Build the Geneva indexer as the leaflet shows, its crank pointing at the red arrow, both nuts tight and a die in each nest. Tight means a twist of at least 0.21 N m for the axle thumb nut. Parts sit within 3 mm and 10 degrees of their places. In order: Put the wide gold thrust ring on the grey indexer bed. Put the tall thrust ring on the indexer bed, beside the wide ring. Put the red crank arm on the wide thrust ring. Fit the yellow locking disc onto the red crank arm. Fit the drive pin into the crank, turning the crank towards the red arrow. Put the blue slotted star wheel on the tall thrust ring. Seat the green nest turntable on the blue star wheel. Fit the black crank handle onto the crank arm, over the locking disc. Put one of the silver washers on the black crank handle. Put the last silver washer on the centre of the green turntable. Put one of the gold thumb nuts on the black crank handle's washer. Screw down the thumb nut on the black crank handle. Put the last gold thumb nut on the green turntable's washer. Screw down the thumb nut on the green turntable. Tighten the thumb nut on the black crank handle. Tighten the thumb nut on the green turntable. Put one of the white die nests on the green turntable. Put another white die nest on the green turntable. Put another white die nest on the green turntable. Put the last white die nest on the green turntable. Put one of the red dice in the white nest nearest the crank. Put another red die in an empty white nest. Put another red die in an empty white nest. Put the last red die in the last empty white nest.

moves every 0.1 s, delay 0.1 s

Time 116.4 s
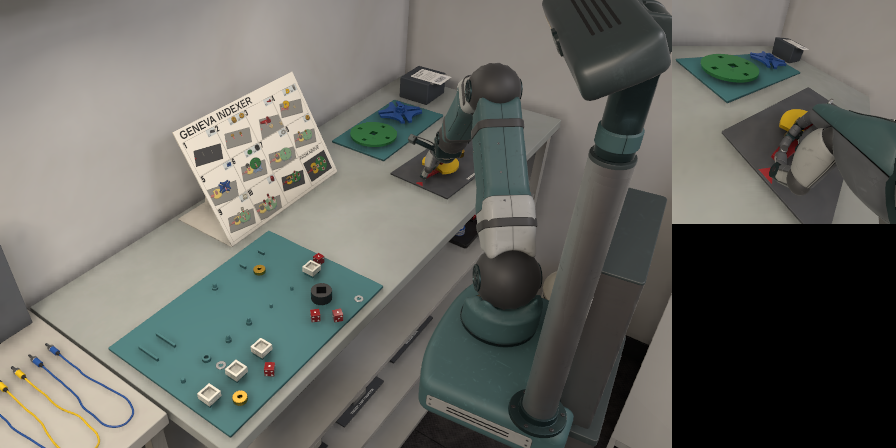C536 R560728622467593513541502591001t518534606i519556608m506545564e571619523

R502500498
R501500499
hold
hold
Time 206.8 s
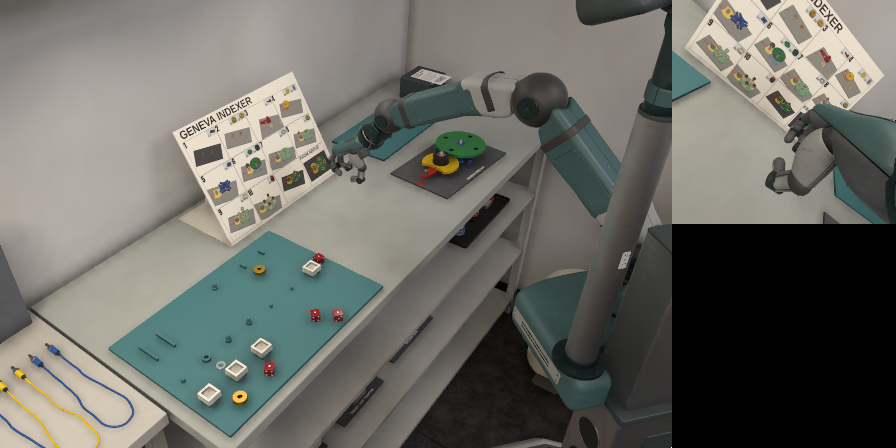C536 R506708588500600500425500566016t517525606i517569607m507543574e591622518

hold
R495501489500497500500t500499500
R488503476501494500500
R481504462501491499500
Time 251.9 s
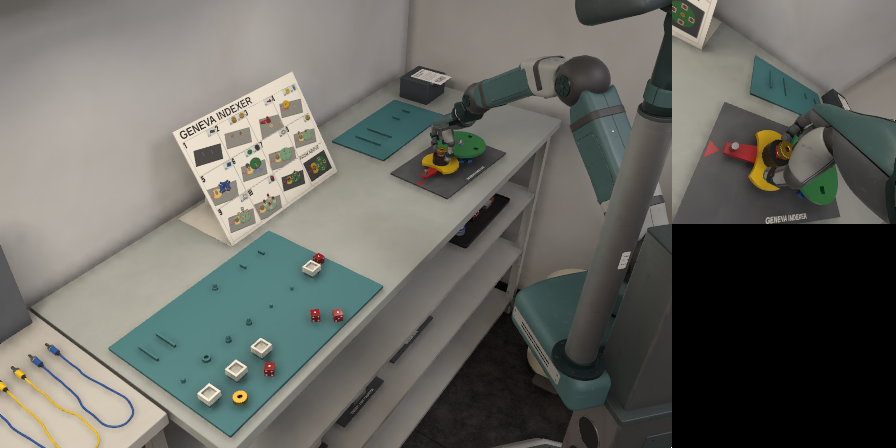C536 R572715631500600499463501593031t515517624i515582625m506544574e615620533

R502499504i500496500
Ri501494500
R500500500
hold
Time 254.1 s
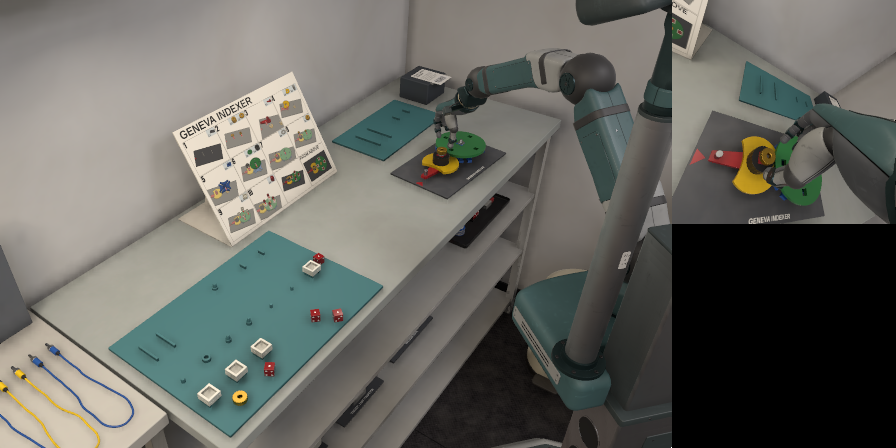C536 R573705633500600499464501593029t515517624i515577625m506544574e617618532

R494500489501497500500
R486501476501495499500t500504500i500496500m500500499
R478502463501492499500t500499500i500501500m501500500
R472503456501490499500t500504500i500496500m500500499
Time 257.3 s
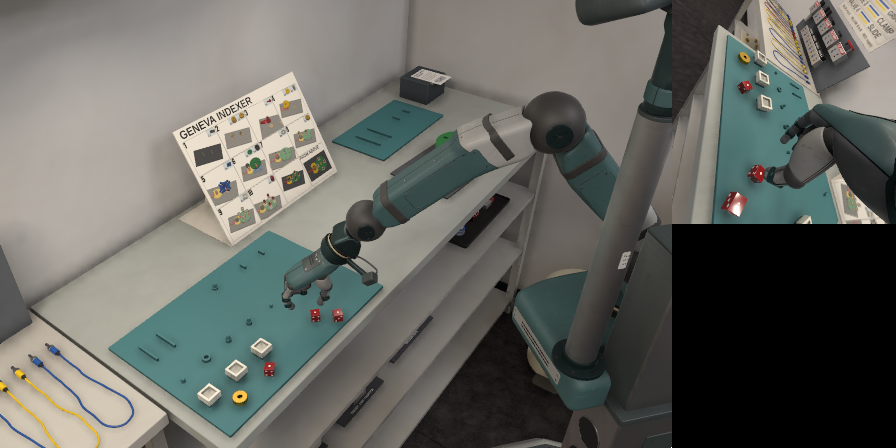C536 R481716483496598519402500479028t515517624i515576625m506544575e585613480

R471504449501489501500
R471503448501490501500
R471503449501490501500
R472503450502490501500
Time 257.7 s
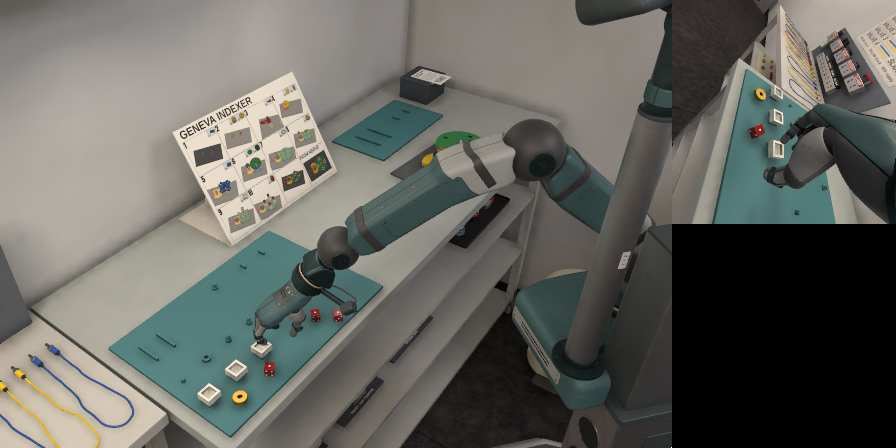C536 R468717462492598521407500464028t515517624i515576625m506544575e576621472

R472503450502490502500
R473503451501491502500
R479506462501493501500
R486508475501496501500
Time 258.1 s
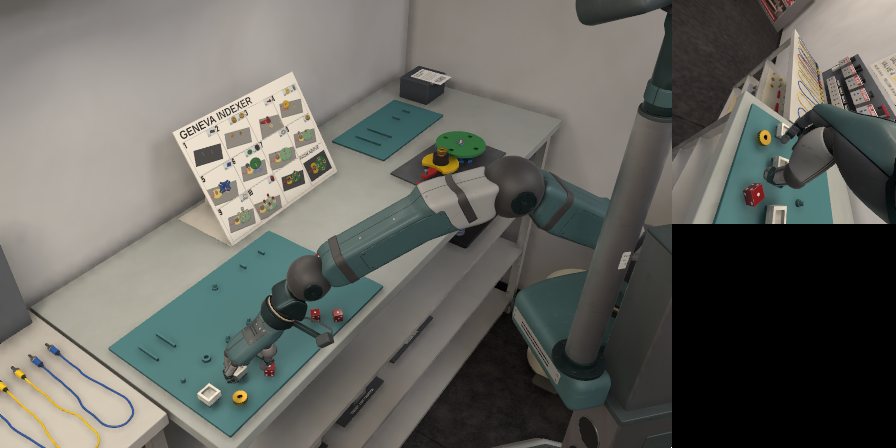C536 R456719442489597522413501452028t515517624i515576625m506544575e568633464

R493507488500498501500
R498505496
R500503499
hold
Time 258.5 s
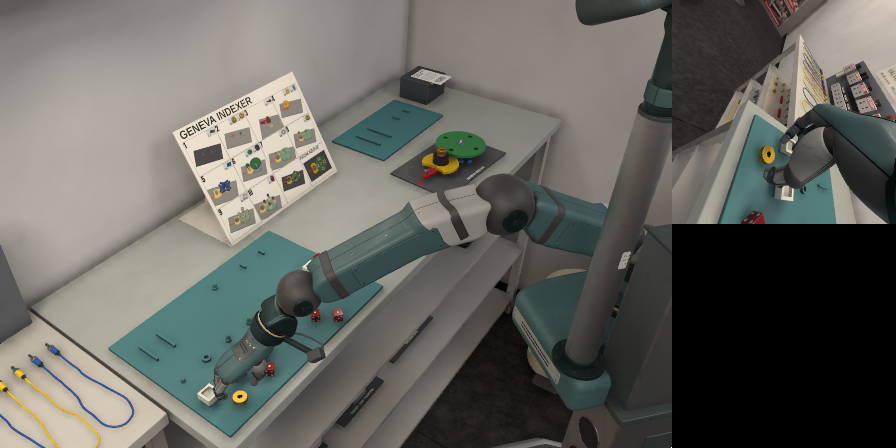C536 R454722438488597522414501449028t515517624i515576625m506544575e565639461

hold
R501500500
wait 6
R501499500
hold
hold
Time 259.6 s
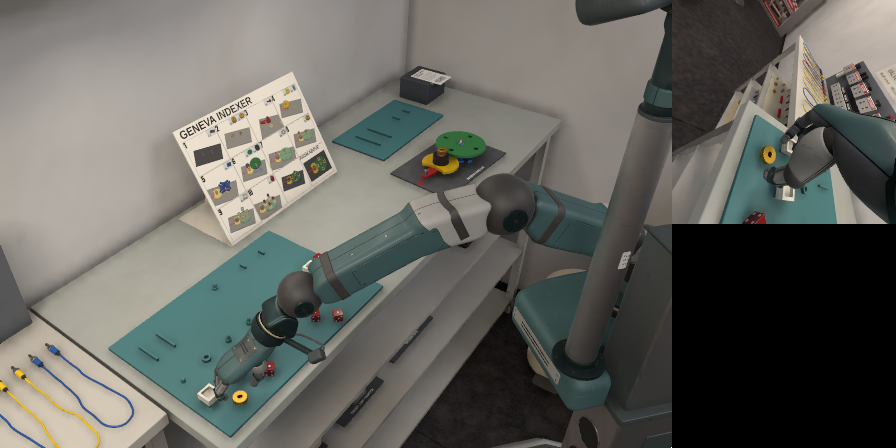C536 R454722438487597522414500449028t515517624i515576625m506544575e565639461

hold
R499506500
R499511500
R499513500
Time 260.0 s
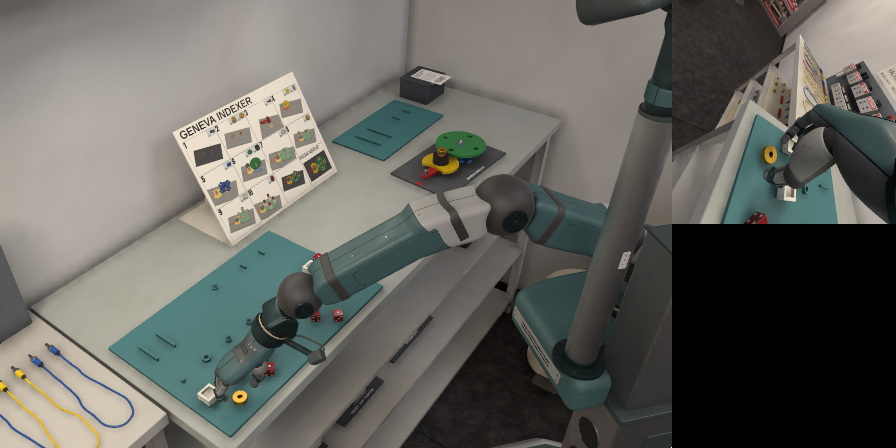C536 R454723438487597522414500449028t515517624i515576625m506544575e564639461

R500511500
R501508500
R500505500
hold
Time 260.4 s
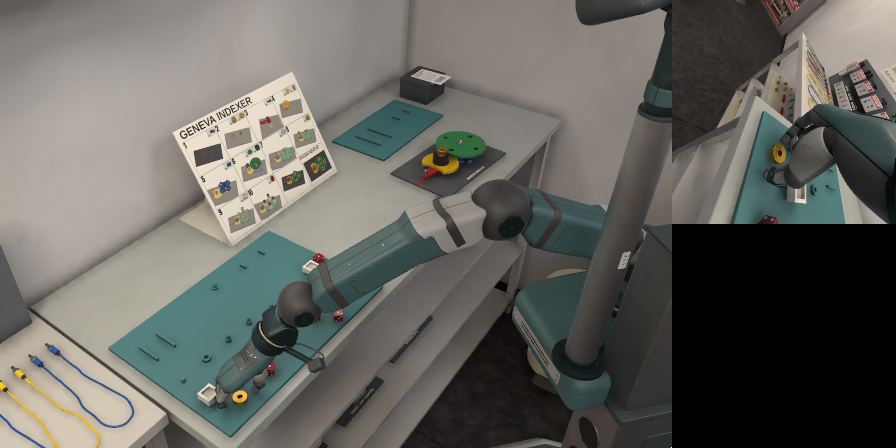C536 R454727438487597522414500449028t515517624i515576625m506544575e563642461

hold
Rt500506500i500495500
Rt500512500i500489500
hold
R501501500t500510500i500489500
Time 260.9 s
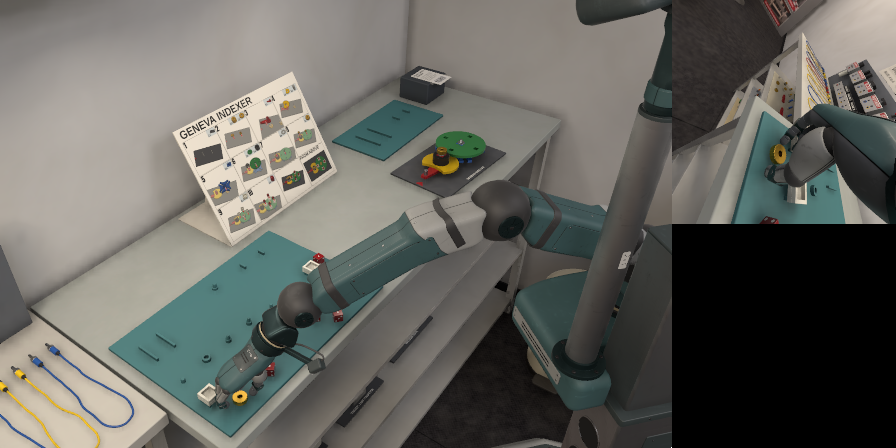C536 R453727438487597522414500449021t515522624i515572625m506544575e563642461

Rt501503499i501496499m500500499
Rt501508497i501491497m500500497
Rt502513496i503486495
Ri502487496m500500497
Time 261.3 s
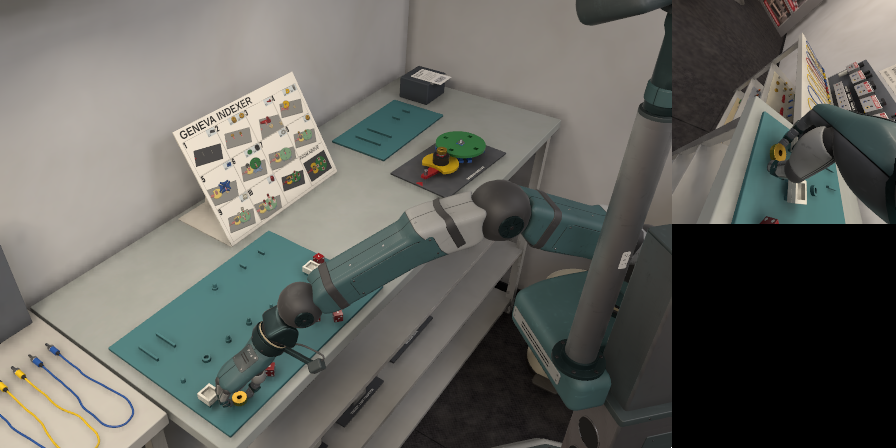C536 R454727438487597522414500449013t515528624i515566625m506544573e563642461

Rt502514497i502487497m500500497
Rm500500497
Rm500500497
R500500500m500500497
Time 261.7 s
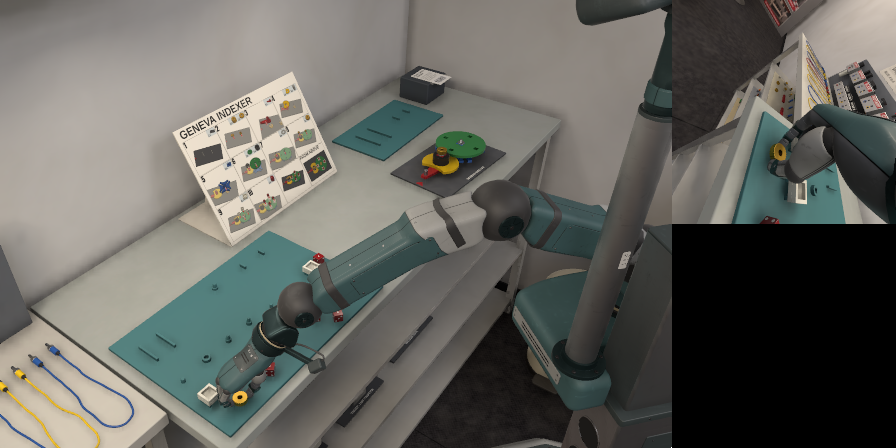C536 R454727438487597522414500449011t515528624i516565625m506544570e563642461

R500494500
R500484501m500500497
R502466504t501509498i501491498m500500497
R506453509500501500500t500504499i500495499m500500497
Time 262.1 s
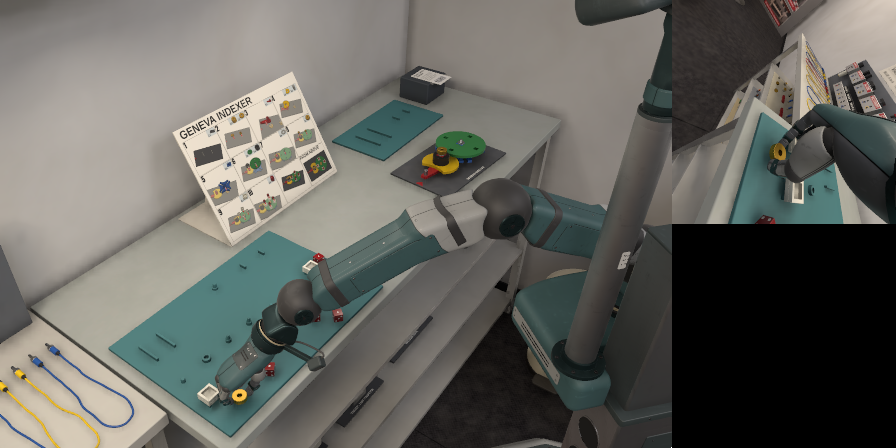C536 R454725438487597522414500449011t515529624i516566625m506544566e564641461

R513453521500503500500t500505498i500494498m500501498
R521464533500505500500
R526479543500506500500
R529491547500507499500t501508498i501493498
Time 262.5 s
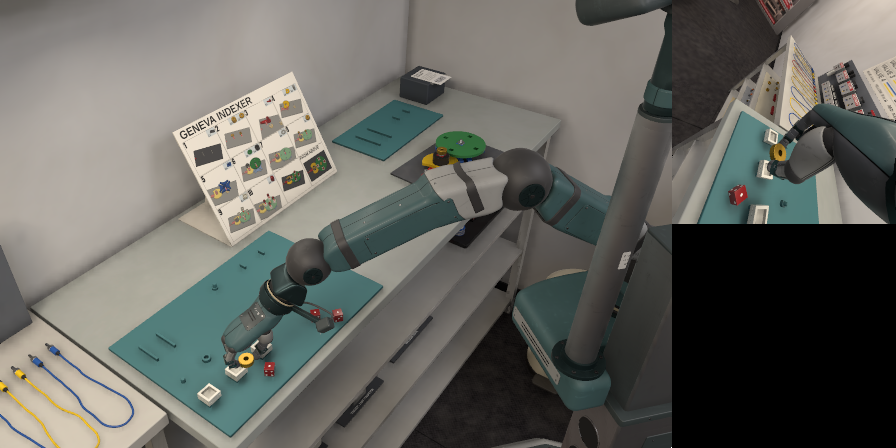C536 R459707446488597523412500452013t515527624i515566625m506545563e572627465

R530497550500508499500t501510498i501492498
R530499551500508499500t502511498i502490498
R531500551500508499500t501513497i502489497
R530500551500508499500t501514496i502487496
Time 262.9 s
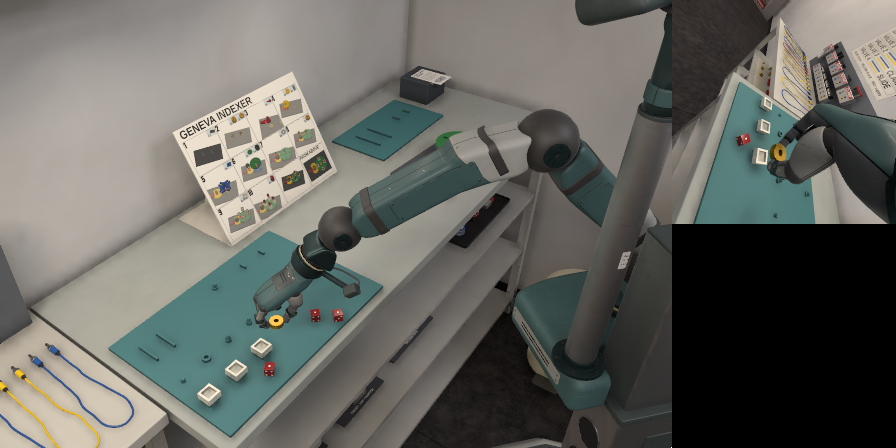C536 R471705466490597523407500462012t515528624i515566625m506545563e582616473

R530500551500509499500i502486496
R530500551500509500500t501514496i502486496
R530500551500509500500
R531500552500510499500
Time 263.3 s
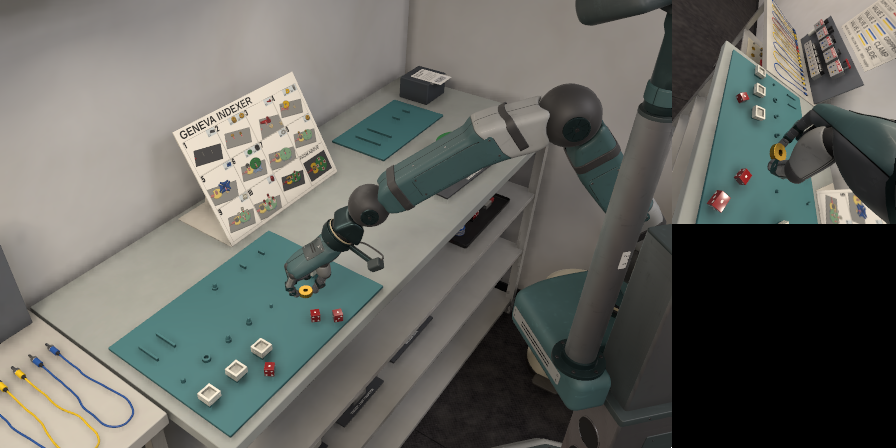C536 R484705486493597524403500474012t515529624i516565625m506545563e591609479

R531500552500510499500
R530500552500510499500
R530499552500511500500
R530500552500511500500
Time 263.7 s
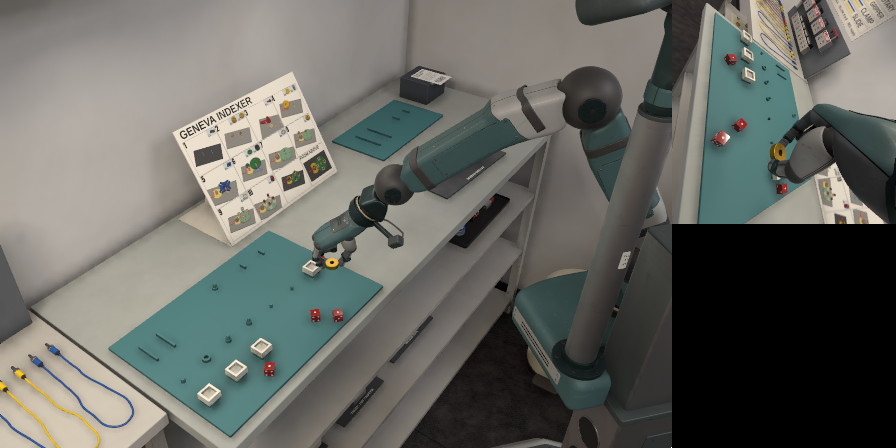C536 R498705507497597525401500489012t515529624i516565625m506545563e599604485

R531500552500511499500
R530499552500512499500
R531500552500512500500
R531500553501512500500
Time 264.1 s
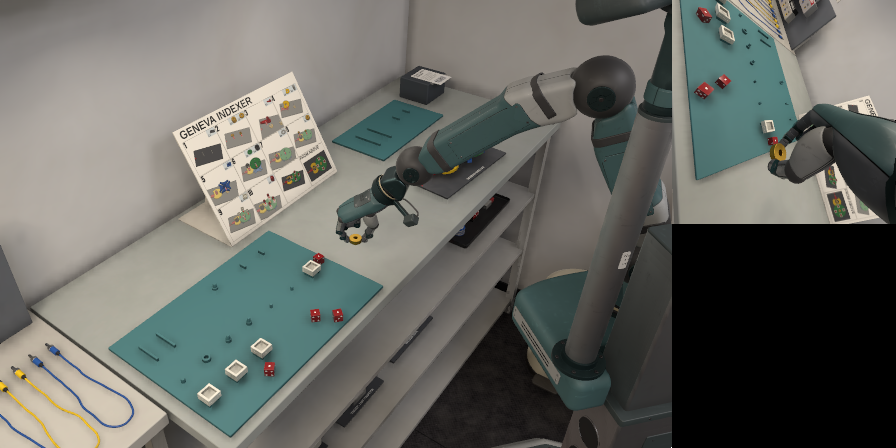C536 R510705527502597524400501506012t515529624i516565625m506545563e605602489

R531499553501512500500
R531499553500512499500
R532500552500512499500
R532500553500512500500
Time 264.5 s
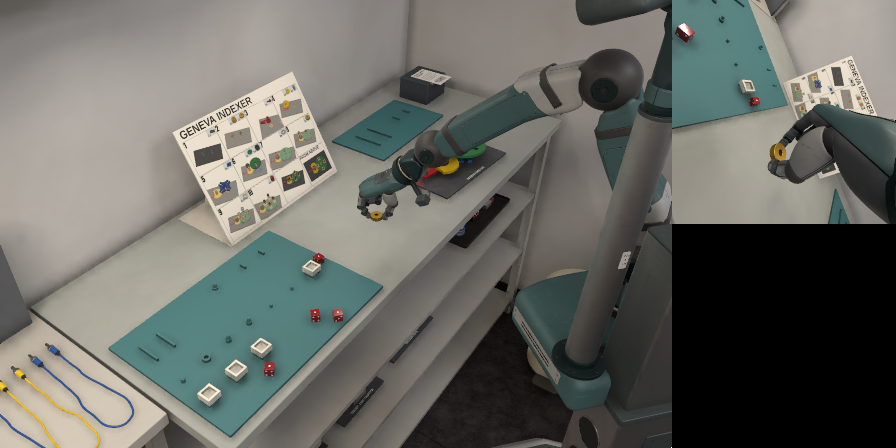C536 R523705548506597524403500524012t515529624i516565625m506545563e610601494

R532500553501512500500
R532500553501512500500t503514496
R532500552500512500500
R532500552500512499500
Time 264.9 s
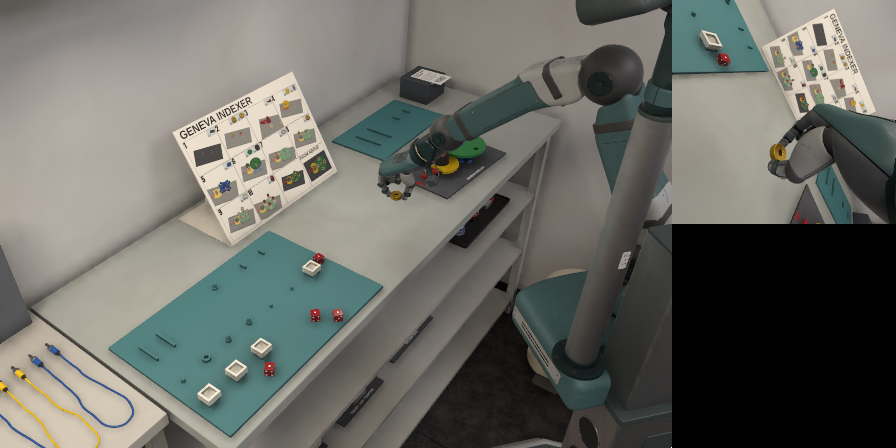C536 R536705568510597523409500540012t515529624i516565625m506545563e612602500

R532499552500511499500
R532500552501511500500
R533500552501511500500
R533500552501510500500
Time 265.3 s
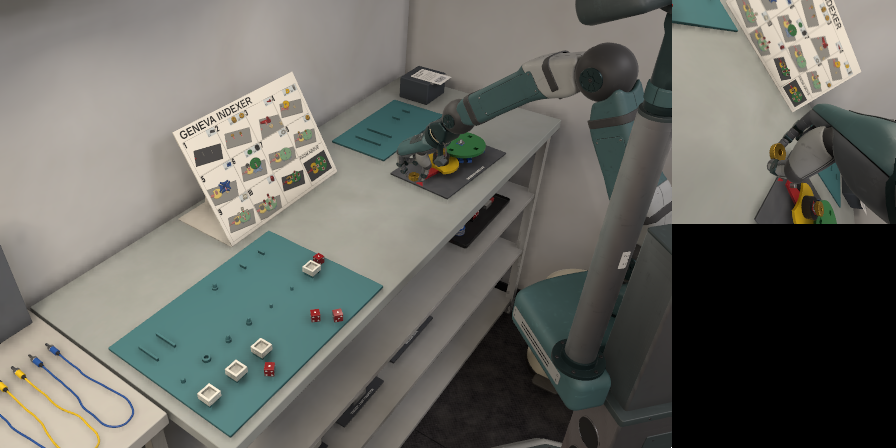C536 R549705589514597520417501555012t516529624i516565625m506545563e613604508

R532500552500510500500
R532499552500510500500
R533499551501509500500
R533500551501509500500
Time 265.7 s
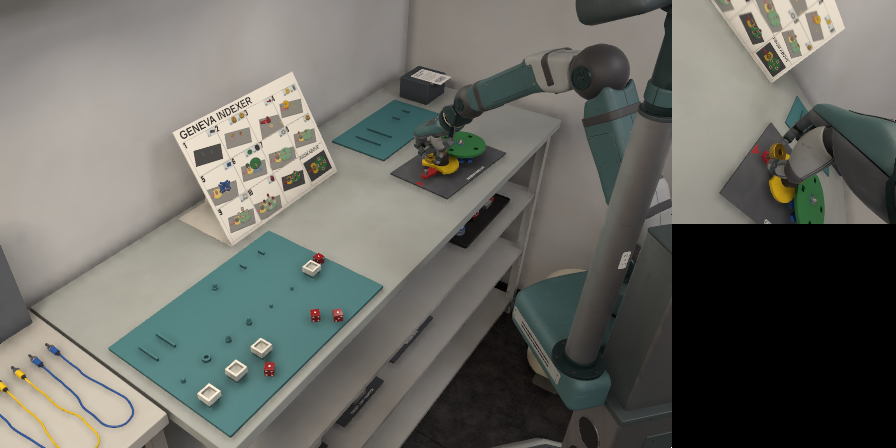C536 R562705610517597517426501567012t516529624i516565625m506545563e615609518

R532500550500509500500
R532500550500508500500
R532500550501508500500
R531500550501507500500
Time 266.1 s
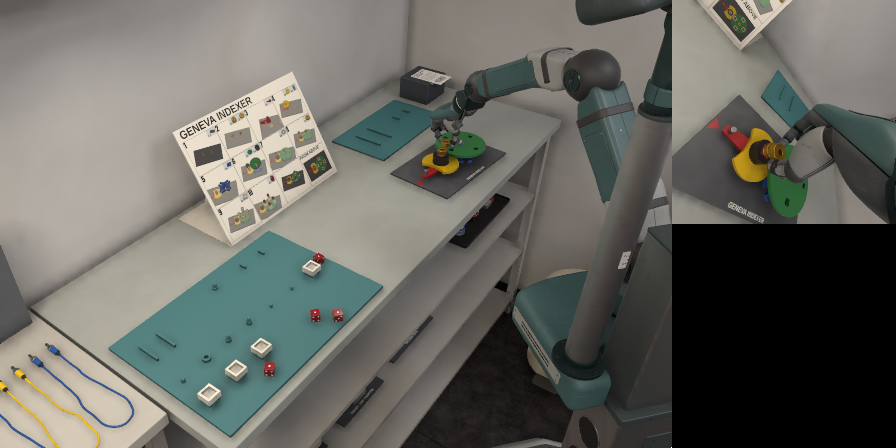C536 R575705631520597514435502576012t516529624i516565625m506545563e617616529

R529505547501506500500
R526511540501506500500
R517515525
R507515510
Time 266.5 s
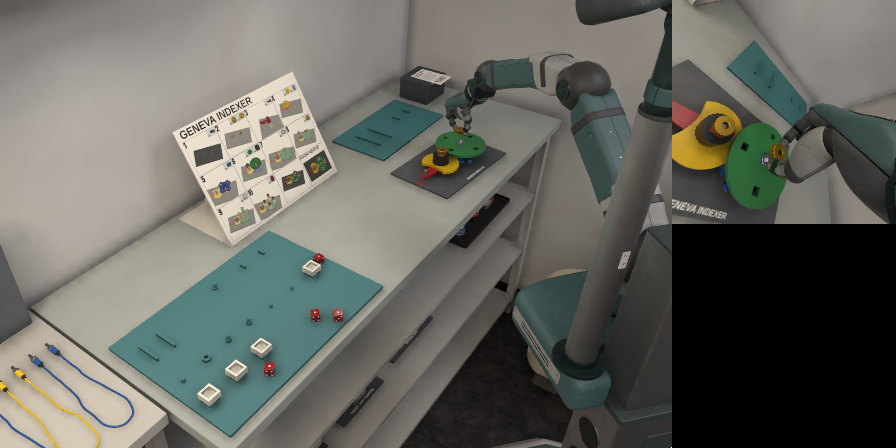C536 R587707650521597513443502582012t516529624i516565625m506545563e619627541

R501511502t500512497i501488497
R501508500t500507499i501493499m500500499
Rt500505499i501494499
R500501500m500500501
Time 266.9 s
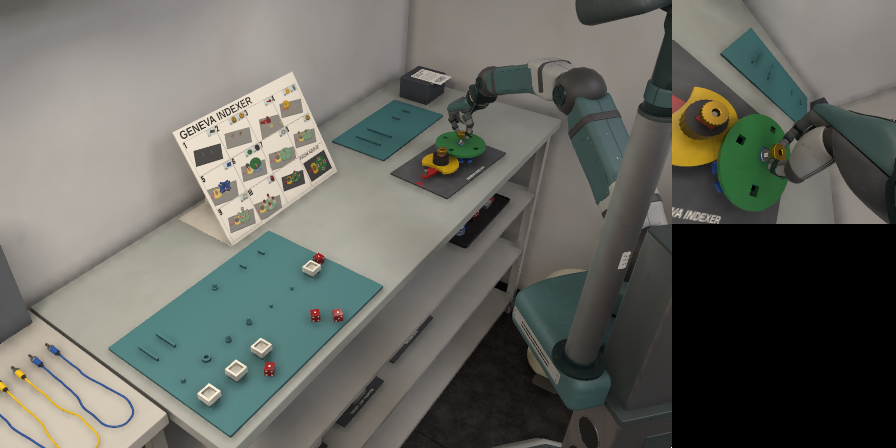C536 R589712653521597513444501583012t515528624i515566625m506545563e620630544

Rm500500501
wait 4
R499499500
hold
hold
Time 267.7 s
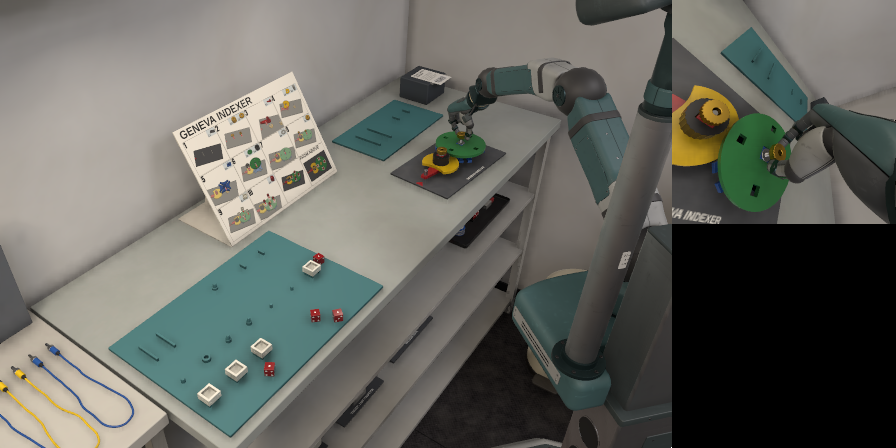C536 R589712653521597513444501583013t515528624i516566625m506545563e620630544

hold
R500501500499502501500
R500502501498503502500
R500503501
R500504500
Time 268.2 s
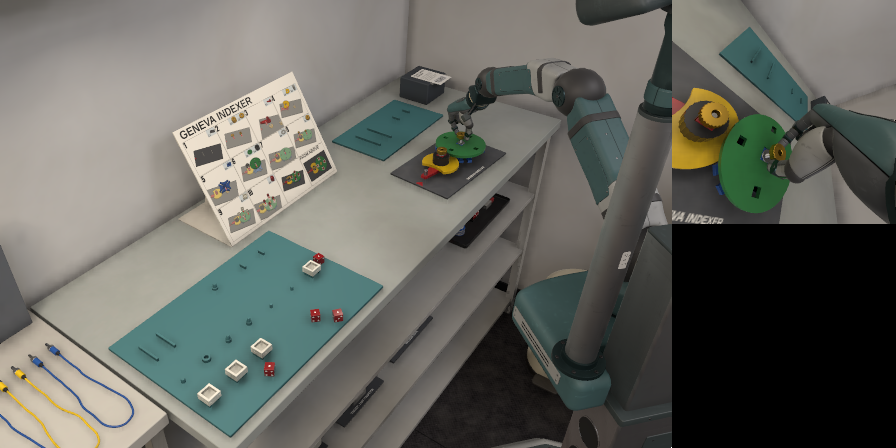C536 R589713653520597511446501584013t515528624i516566625m506545563e619631544

R500505500
R500505500
hold
hold
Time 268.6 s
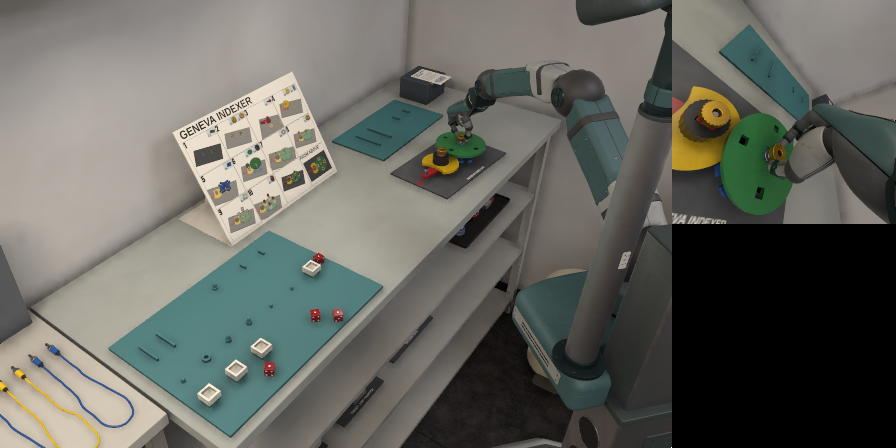C536 R589715653520597511446501584013t515527624i516565625m506545563e619632545

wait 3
R500501500t501504499i500497499
Rt501500500i500499500
Rt500498500i500502500
Rt500496500i500504500
Rt500490500i500510500m500499503
Ri500510500m500499506
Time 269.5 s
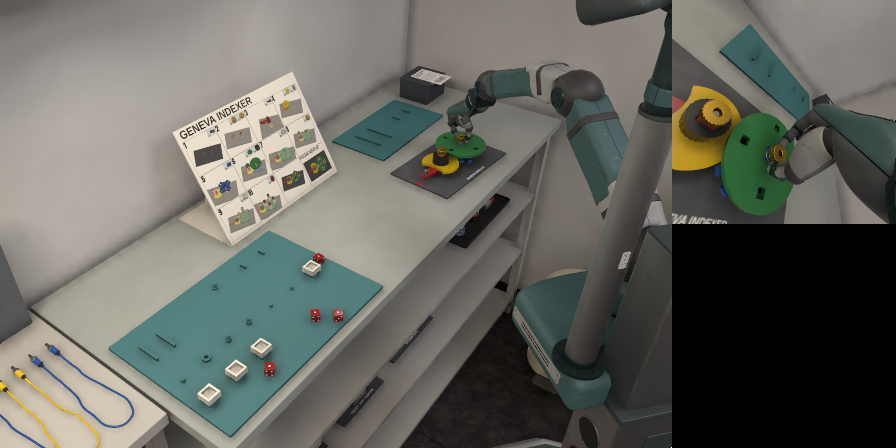C536 R589715653520597511446501584016t515525624i516567625m506545563e619632545

Ri500506500m500500506
Rt500498500m500500506
Rm500500505
hold
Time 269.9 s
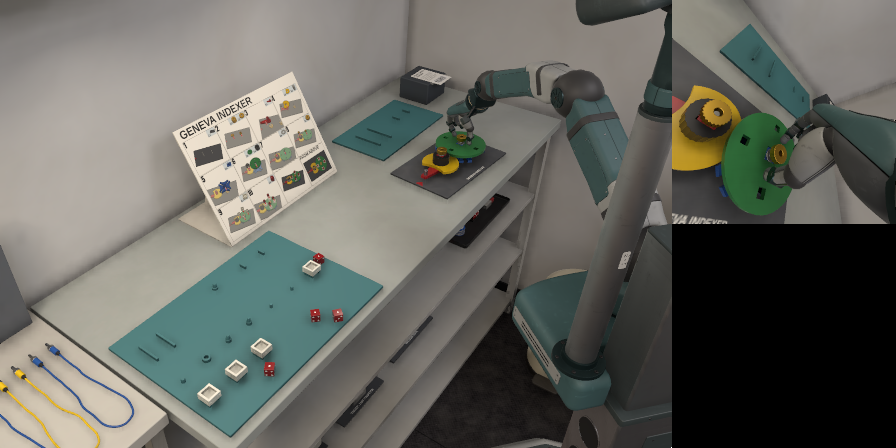C536 R589715653520597511446501584029t515516624i516576625m506544570e619632545

R501499499499503502500m500500502
R501499499498508506500
R502500499497512508500
R502500498497513509500
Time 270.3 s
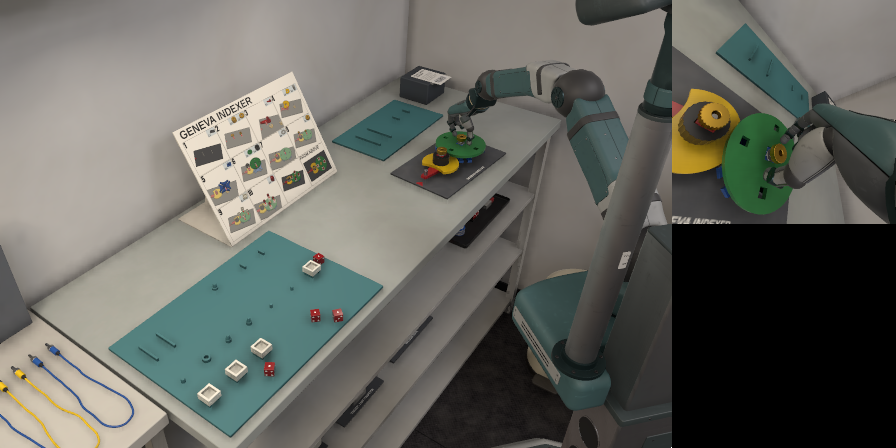C536 R589715653517598509451501587029t515516624i516576625m506544574e620632545

R502500498497513509500
R502499498497513509500
R502500499497511507500
R502500499498507505500
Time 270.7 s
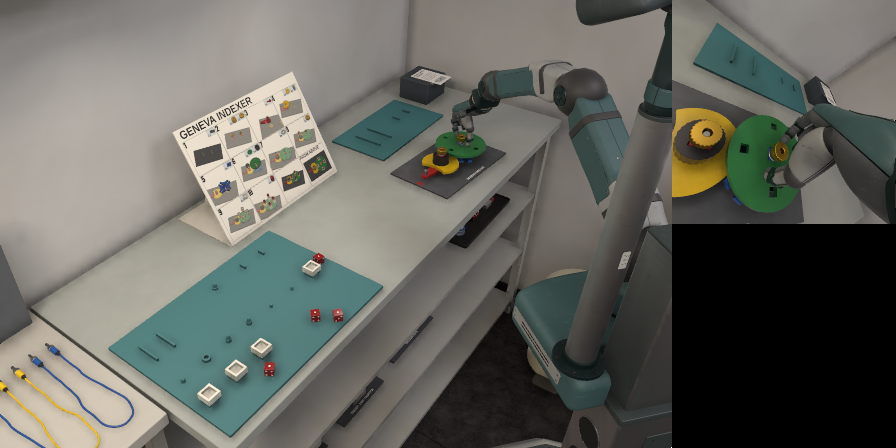C536 R589715651504600502469499595029t515516624i516576625m506544574e620631544

R501500499499504503500
hold
hold
hold
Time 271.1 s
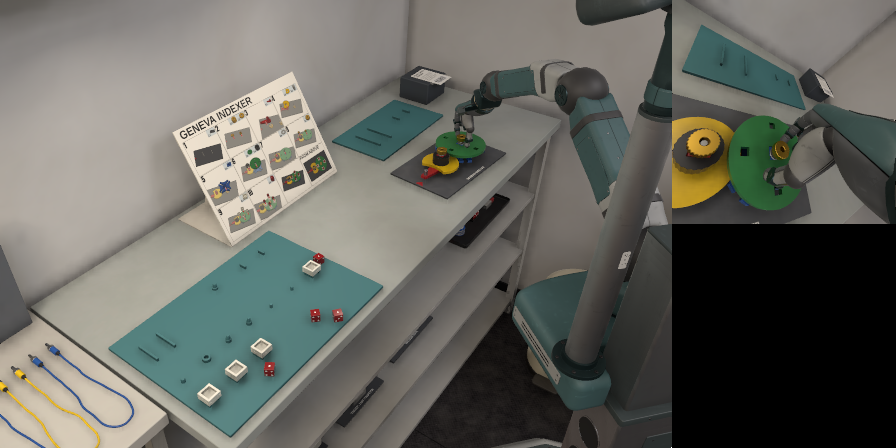C536 R589715651500600500476500597029t515516624i516576625m506544574e621631544

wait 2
R508500498499501500500
R514500495499502500500
R513499491500502500500
R509500487
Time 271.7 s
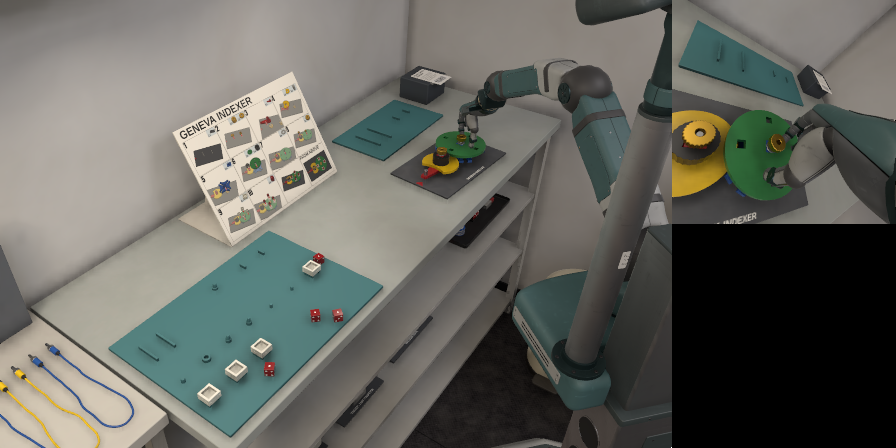C536 R593715650500600499477500597030t515516624i515578625m506544574e622629544

R505500487i500498500
R503501487i500495500
R499500487i501494500
R495500487500499500500i501493500
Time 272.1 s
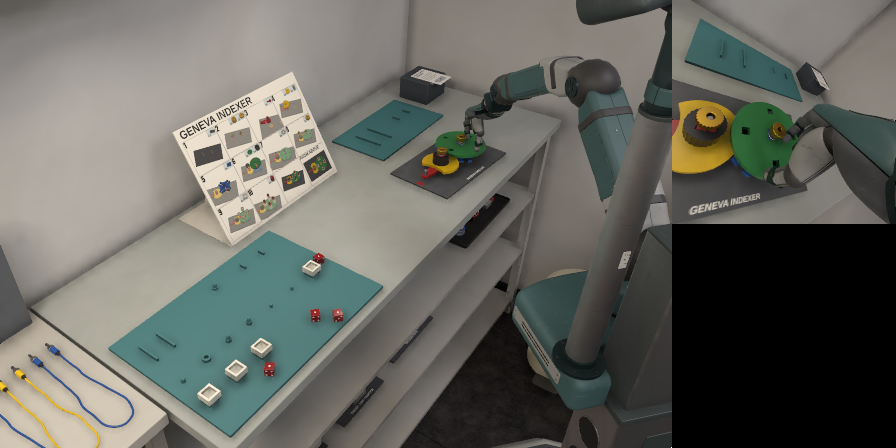C536 R596715645499600500478500598031t515516624i514580625m506544574e623625540

R491500490500498500500
R488500493500497499500i502496500
R486501496
R486501499499498500500i501501500
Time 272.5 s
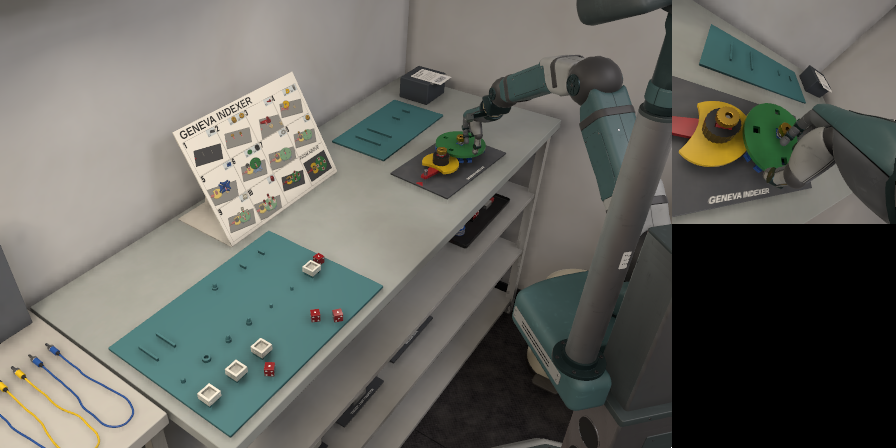C536 R593715641500600500476500597027t515516624i515572625m506544574e623622538

R487501503499498500500i501504500
R491501507i500504500
R493500509i500506500
R495500511i499507501
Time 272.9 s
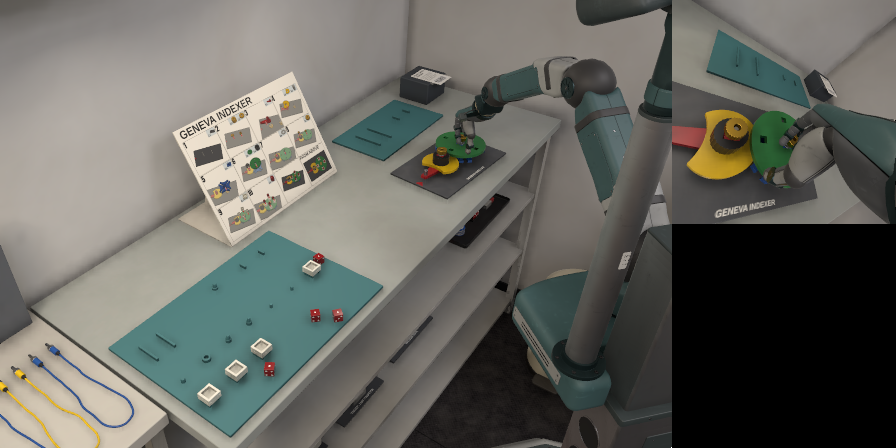C536 R588715642500600499474501596026t515517624i517571625m506544574e621624539

R497501514i499508501
R500501516i498508501
R506500515501501500500i498506500
R512500513501502500500
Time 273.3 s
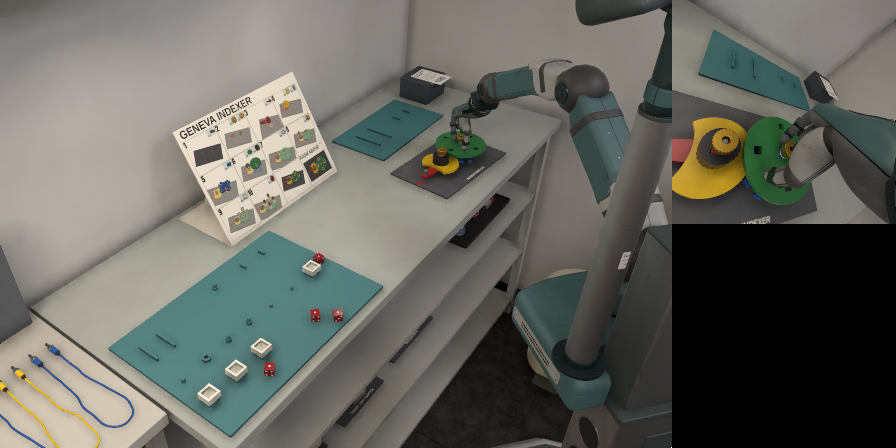C536 R587715648500600499474501596030t515517624i516579626m506544574e620628542

R515500506500503500500i500499500
R516500499500503500500i500497500
R513499493
R509500488500501500500i500498500
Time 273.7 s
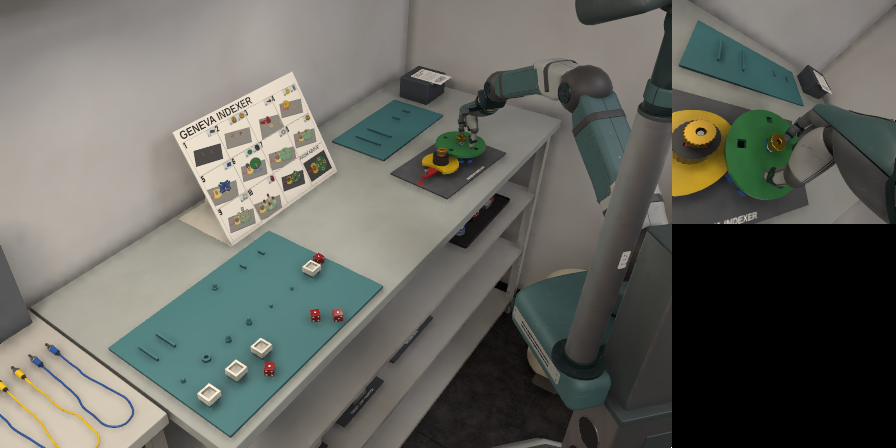C536 R593715650500600500477500597030t515516624i515579626m506544574e622629543

R505500487
R502500487i501496500
R499500487500499500500i502494500
R495500487
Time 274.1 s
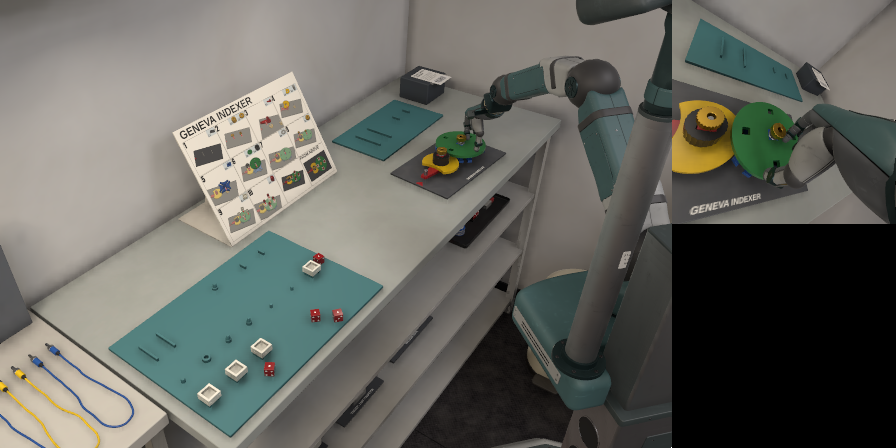C536 R595715645499600500478500598031t515516624i514580626m506544574e623625540

R491500490500498500500i502494499
R488501493500497499500i502496499
R486501496499497499500i502499500
R486501500499498500500i501502501
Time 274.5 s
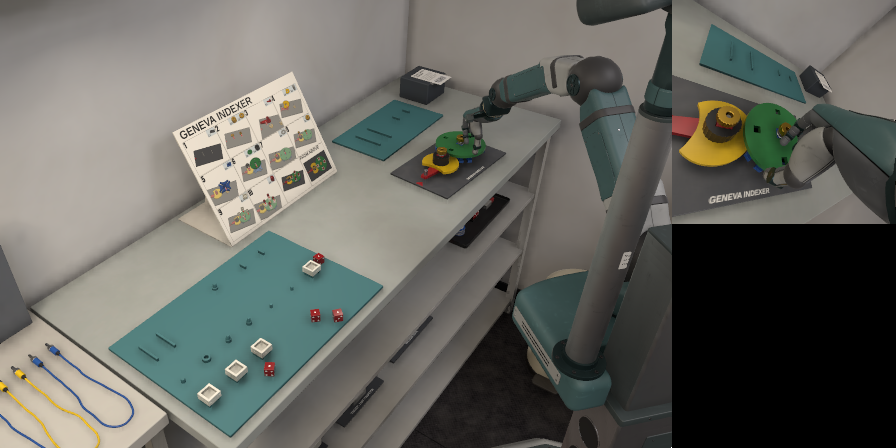C536 R593715641500600500476500597027t515516624i515572624m506544574e623622538

R487501504i501504501
R491501507500499500500i500505501
R493500509i500506500
R495500511i499507500
